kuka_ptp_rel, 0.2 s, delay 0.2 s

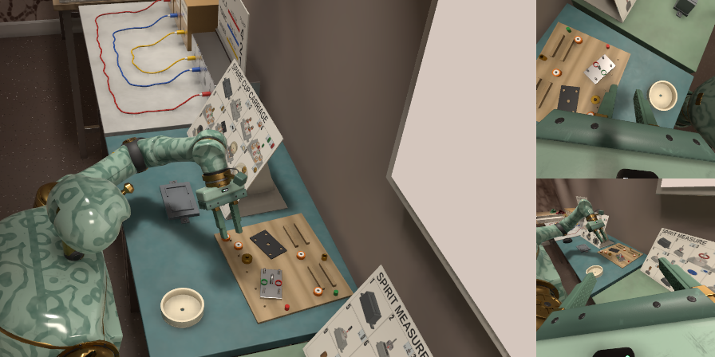R joints 44 49 70 143 -98 132 -40, 261 -312 326, 68 70 -22, 73 -64 24, 110. L joints 85 47 -47 114 -116 108 -47, 492 141 176, 12 -54 -83, -97 -23 1, 30. Torso joints 224. Base. Camera 87 -950 1347, 31 69 -65, 94 -34 8

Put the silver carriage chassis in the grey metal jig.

R: PTP_REL {A1 -0.05, A2 -0.02, A3 0.00, A4 -0.02, A5 -0.03, A6 0.00, A7 -0.06}
L: PTP_REL {A1 4.65, A2 -5.93, A3 -7.72, A4 -7.71, A5 -3.00, A6 2.89, A7 -6.13}
